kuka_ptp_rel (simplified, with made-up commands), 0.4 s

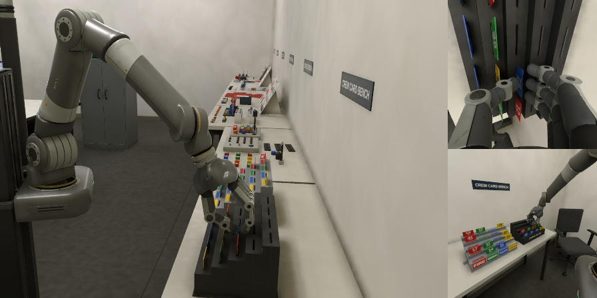R joints 49 19 5 109 12 33 -49, 534 -392 130, 43 -15 -89, 84 -30 45, 11, tips 0 -18 175, 30 17 178, 0 16 178, -30 16 178. Torso joints 655. Base. Camera 248 -1273 567, 26 93 -26, 97 -26 2

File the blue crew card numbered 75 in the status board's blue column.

PTP_REL {A1 0.06, A2 0.24, A3 0.06, A4 -0.01, A5 0.14, A6 -0.25, A7 -0.05}
GRIP(0.0)
SET_thumb({thumb_x 0.0, thumb_y 4.6, thumb_z 0.5})
SET_index({index_x 0.0, index_y -6.0, index_z 0.2})
SET_middle({middle_x 0.0, middle_y -6.9, middle_z 0.2})
SET_ring({ring_x 0.0, ring_y -5.4, ring_z 0.1})
